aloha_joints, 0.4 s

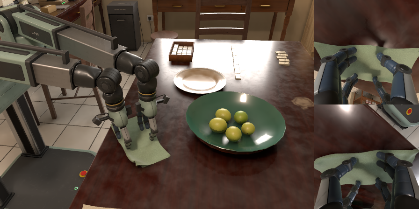R joints 1 83 98 2 -79 -128, 576 -171 18, 5 4 -100, -59 81 0, 46, tips 0 -32 145, 12 31 146, -12 31 147. L joints -25 84 256 3 -86 151, 650 -118 18, -5 -3 -100, 59 -81 0, 46, tips 0 33 146, 12 -31 146, -12 -31 147. Torso joints 579. Camera 837 -791 629, -17 80 -58, 98 18 -5
[-0.429, 1.471, 0.256, 0.048, -1.502, 2.627, 0.37, 0.000, 0.033, 0.146, 0.012, -0.031, 0.146, -0.012, -0.031, 0.147, 0.020, 1.441, 0.098, 0.040, -1.387, -2.228, 0.37, 0.000, -0.032, 0.145, 0.012, 0.031, 0.146, -0.012, 0.031, 0.147, 0.579]

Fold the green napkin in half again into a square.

[-0.428, 1.468, 0.256, 0.051, -1.497, 2.626, 0.29, 0.000, 0.027, 0.145, 0.012, -0.027, 0.146, -0.012, -0.026, 0.147, 0.020, 1.436, 0.098, 0.039, -1.382, -2.228, 0.30, 0.000, -0.028, 0.145, 0.012, 0.026, 0.147, -0.012, 0.026, 0.147, 0.579]
